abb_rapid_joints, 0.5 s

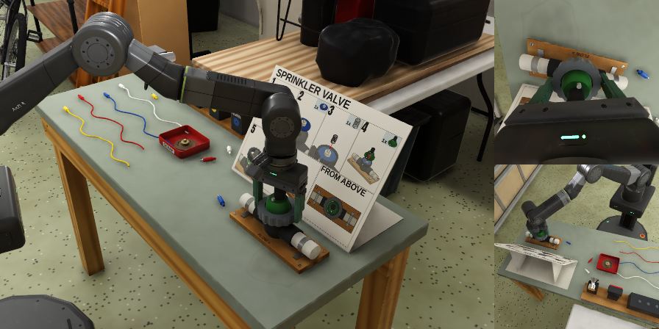R joints 26 69 33 0 77 123, 689 -379 78, 1 0 -100, -52 86 0, 88. Torso joints 430. Camera 245 -1141 770, 36 75 -55, 90 -43 0
MoveAbsJ [26.0,69.4,32.7,0.0,77.4,122.8], vmax, fine, tool0;
g_MoveTo 87.9;
Set_torso [429.9];

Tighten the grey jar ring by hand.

MoveAbsJ [26.0,69.8,31.7,0.0,78.6,122.8], vmax, fine, tool0;
g_MoveTo 109.9;
